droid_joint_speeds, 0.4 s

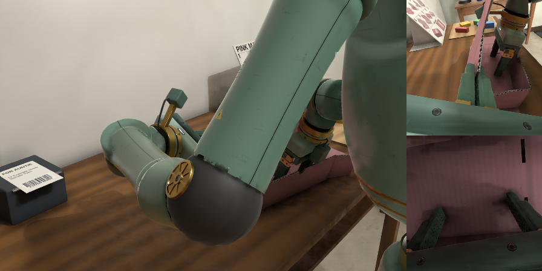R joints 8 -3 -52 98 21 -104 70, 330 43 17, 34 9 -94, 25 -97 0, 89. L joints -15 38 3 103 139 -80 -92, 335 232 144, 27 -94 -21, -91 -18 -37, 2. Torso joints 389. Base. Camera -317 619 463, 81 -44 -38, -48 -88 0

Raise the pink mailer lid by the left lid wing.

[0.00, 0.00, 0.00, 0.00, 0.00, 0.00, 0.00, 0.19, -0.01, 0.02, -0.02, -0.01, 0.01, 0.00, 0.04, 1.00, 0.000, 0.000, 0.000, 0.000]
